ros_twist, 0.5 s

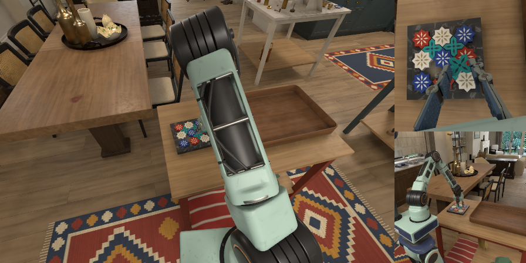R 587 56 80, 44 18 -88, 39 -92 1, 37. Base. Camera -3 129 762, 64 -5 -76, -8 -100 0

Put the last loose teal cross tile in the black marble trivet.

twist: {linear: {x: -0.015, y: 0.069, z: -0.006}, angular: {x: 0.01, y: 0.00, z: 0.70}}
gripper: {position: 0.027}
cmd_vel: {linear: {x: 0.000, y: 0.000}, angular: {z: 0.000}}
